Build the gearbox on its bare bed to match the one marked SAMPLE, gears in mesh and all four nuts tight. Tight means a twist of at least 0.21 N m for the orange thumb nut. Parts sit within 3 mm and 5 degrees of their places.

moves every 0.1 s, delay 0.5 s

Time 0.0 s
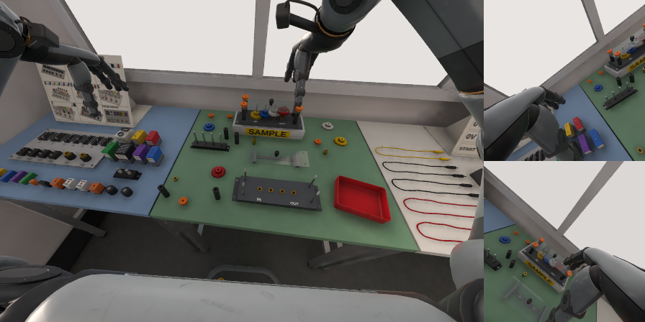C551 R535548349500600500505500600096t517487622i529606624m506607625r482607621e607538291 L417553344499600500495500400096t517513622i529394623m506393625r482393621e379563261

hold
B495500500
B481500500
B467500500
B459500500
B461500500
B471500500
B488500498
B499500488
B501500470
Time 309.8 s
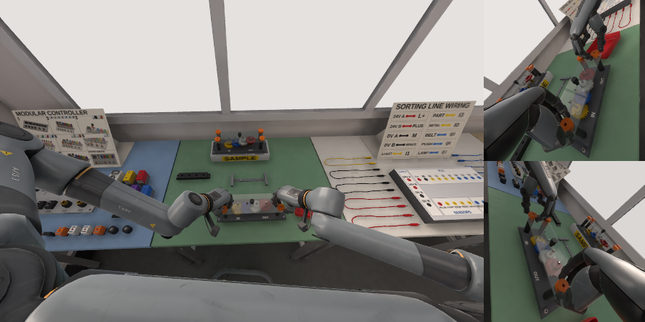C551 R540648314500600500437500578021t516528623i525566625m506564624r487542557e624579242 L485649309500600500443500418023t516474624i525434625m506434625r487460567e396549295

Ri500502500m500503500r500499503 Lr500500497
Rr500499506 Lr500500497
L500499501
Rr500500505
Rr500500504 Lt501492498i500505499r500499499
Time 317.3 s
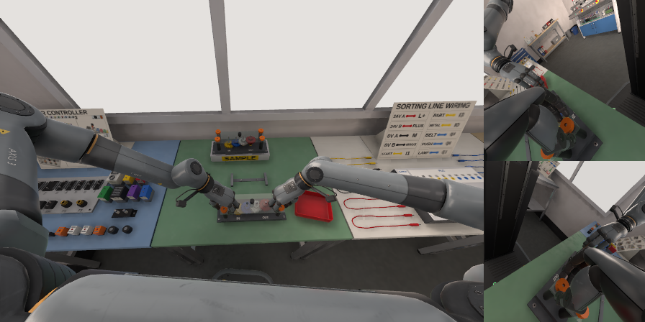C551 R541649314501600500402501481021t516528623i525566624m506564624r487541557e622562268 L485650309499600499401499513032t517478624i526429625m506430624r487460566e402539299

R499499500501535500500t501505499i500498500m500498499 L500500499500466500500t500495500m500506500
R499499501501519500500t500501500i500499500m500499500 L500499500500483500500t501499499m500501499
R499500501501497500500t500499500i500501500m500501500 L500499501501503500500t501495499i500505499m500502499r500500499
R499500500501475500500t500499500i500502500m500501500 L500500501501524500500t502491497i499506498m500503498r500500497
R499500500500462500500t501498500i500503500m500503500 L500500501500538500500t501489498e498479498
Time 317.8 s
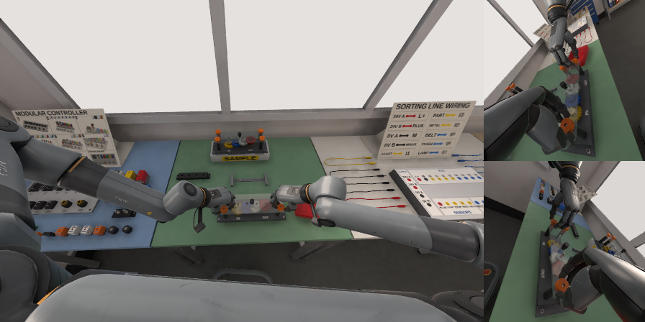C551 R540649314501600499417501555021t516528623i525566624m506564624r486543556e626568251 L485649309500600500421500439027t517476624i525433625m506431625r487460566e396544294

R501500501500460500500t500498500i500503500m500503500e501463538 L500500501500541501500i499506499m500503499r500500497
R502500502500462500500t500498500i500501500 L500500501500539501500r500500497
R501500501500461500500i500499500 L500499501499539500500
R501499501500458500500i500500501m500502500r500498504 L500499501499542500500r500500497
R499499500499454501500t500499500i500501500m500502500r500497506 L500500501499546500500
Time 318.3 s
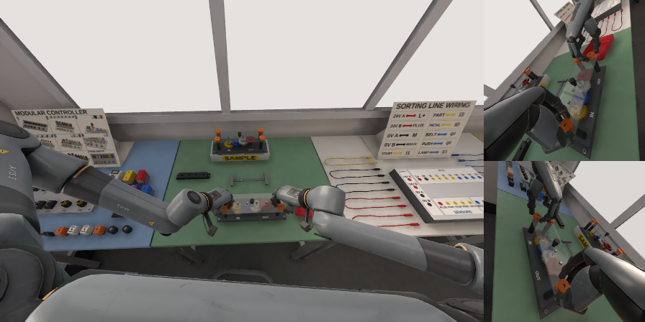C551 R540648314500600500426500567024t516526623i525567624m506566625r486543556e626572247 L485649309500600500431500428022t517474623i525436625m506435624r487460565e396546294

R498498500499449501500r500498506 L501500501500550501500r500499497
R499499500499446500500t500499500i500501500r500500506 L501500500500553501500
R499499500499445500500r500500504 L501500501499555501500
R499499500499444499500t501500500m500499500r500500504 L501500500499556501500t500490497r500499498
R500500500499444499500t501505500i500496500m500495500e467507535 L501500500500555501500
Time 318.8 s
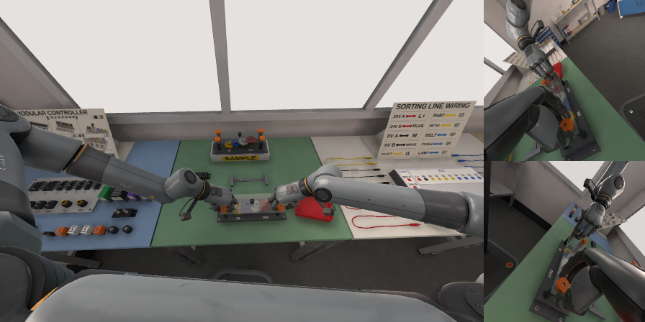C551 R541649314501600501400501499029t516524623i526569624m506569625r486542557e624560265 L485649309500600500400500495021t517473624i525436625m506436624r487460561e400539297

R500500500499444499500i500495500r500500501 L501500500500555501500r500499499
R500499500500458499500t500504500m500495500 L501499500500541501500t500496499i500503499m500501500
R500499500500481499500t500499500i500495500m500496500 L500500500500519501500t500500501i500500499m500499500r500501501
R500500499500510499500t500502500i500499500m500499500 L500500500500491501500t500501500i500499500r500501501
R500500499500536500500t500506499i500497499m500498499r500500498e518497485 L500500500500464500500t500502500i500499500m500498500
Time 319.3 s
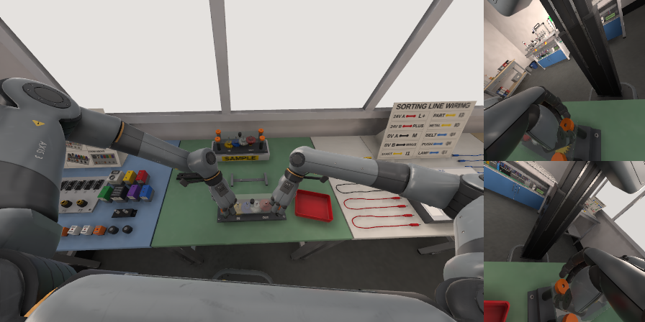C551 R540649314499600501447500415031t516523623i526571625m506571625r487540566e611567283 L484650309501600500442500581021t517473624i525435625m506436624r487458558e416540308

R500500500500550500500t501512497i500497498m500497498r500500497 L500500500500449499500t500502500i500498500m500498500
R500499500500555500500t501510497i500497499 L500500500500445499500t500504500i500497500m500496500
R500499499500556500500t501510498i500495499m500495498r500500497 L500499499500445499500t500503500i501494500m500496500r500501504
R500499499500555500500r500500497e528487465 L500499499500445499500i500495500r500501505
R499499499500553500500 L499500499501447499500i500498500m500498501r500501506
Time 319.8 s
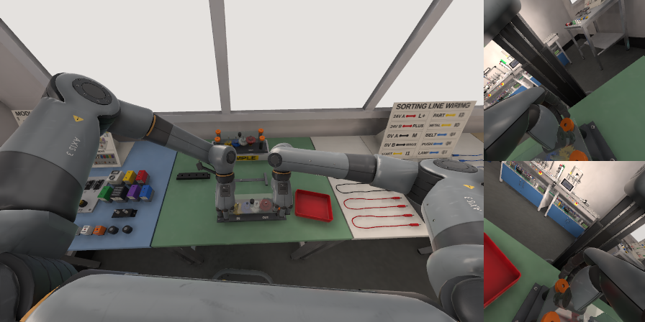C551 R540649314500600500494500400023t517525624i525566625m506565625r487540567e603568290 L484650309500600500487500599023t517474624i525434625m506435624r487458557e428540313

R500500500501551500500t502509498r500500497 L499500499501450499500r500500505
R500500500501548500500 L499500499500453499500r500500504
R500500500501542501500e513502467 L500500499500457499500
R500500500501539501500r500501497 L500500499501461500500t500499500
R499499500501539501500 L500500500501461500500t500495500i499507500m500505500r500500501
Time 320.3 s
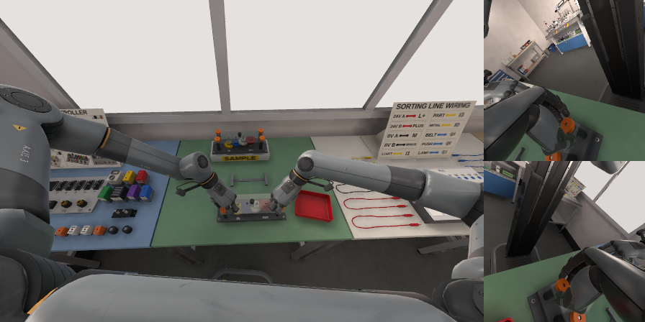C551 R540649314501600500413501451020t516528623i525566624m506565624r487540563e618564274 L485650309500600500409500542032t517478624i526428625m506430624r487460561e406540302

R499500500501540500500e500535460 L500500500501459500500
R499500500501541500500t501508498m500496499r500501499 L500500499501459500500t500495500i499507499m500505500
R499499500502529500500t501504500i500498500m500499500 L500500498501473500500t500499500i500502500m500501500
R500499500502512500500t501500500i500501500m500501500r500500501 L500500499501490500500t501496499i500503499m500501499r500500499
R499500501t500499500i500501500r500499501 L501500501t501493498i500506498m500503498r500500497
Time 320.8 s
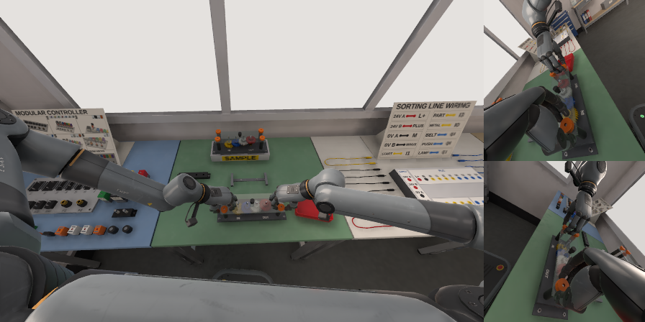C551 R541648314501600499409501541020t517528623i525566625m506564624r487541558e627565254 L485649309500600500412500452032t517478624i526428625m506429625r487460566e397542294

Rt500498500i500502500m500502500 Lt501491498i499507498m500504498
Rt500498500i500503500m500502500 Lt501492498i500505498m500502499r500500497
Rt501497500i500504500m500504500 Lt501493499i500504499m500501500r500500497
Lr500500497
Rm500503500r500500501 Lr500500497
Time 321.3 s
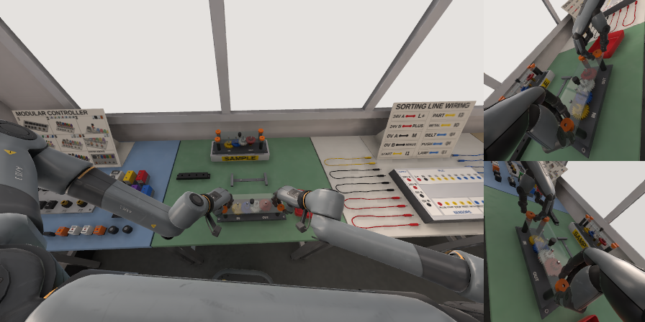C551 R540649314500600500439500579022t517527624i525566625m506565625r487542557e625578242 L485649309500600500444500417023t517474624i525434625m506434625r487460567e397549295

R501500500500499500500t500499500r500499505 L500499500500501500500r500500497
R500500500499485500500r500499506 L500500500500514500500
R500500499499468500500m500501500r500499506 L500500500499531500500
R501500501500461500500r500500504 L500499501499540500500t501493498i500505499m500502499r500499498e497477498
R502500502500461500500 L500500501500540500500t500492498i500506499m500503499
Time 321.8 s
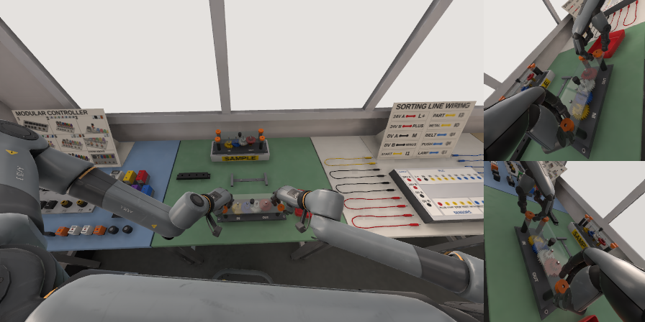C551 R540649314500600501439499579030t517523624i526570625m506569624r487541558e625578242 L485649309500600500444500417022t517474623i525435625m506436624r487460562e398549295

R502500501500461500500 L500500501500539500500t500491498
R501500500499460500500r500500501e492488532 L500499500499540500500t500490498r500499499
R500499500499456500500 L500499500499543501500
R499498500499453501500 L500500500499547501500r500499499
R499498500499449501500 L501500500499551501500
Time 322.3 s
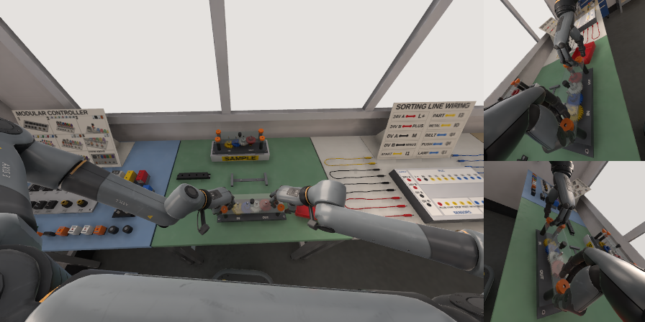C551 R540649314500600500413500550032t517522624i526571625m506571624r487540565e627567252 L485650309500600500417500444021t517473623i525435625m506436624r487459559e396544294

R499499500499445500500 L501500500500554501500
R499499500499444500500e469512539 L501500500500555501500
R499500500499444500500t500504500i500497500m500498500 L501500500499555501500
R500500500499445499500t500506500i500495500m500495500 L501500500499555501500
R500500499500449499500e471503527 L501500500500552501500t500493498i500504498
